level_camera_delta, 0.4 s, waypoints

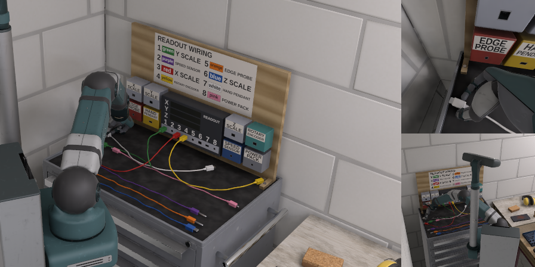R -254 1114 1991, -53 83 19, 73 33 59, 13, tips 10 13 124, 20 43 118, 5 40 64. Base. Camera 1118, 3 48 88, 100 -6 0

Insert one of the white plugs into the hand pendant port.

R500500500500500500487t503515500i500500500m500500501 B500500500
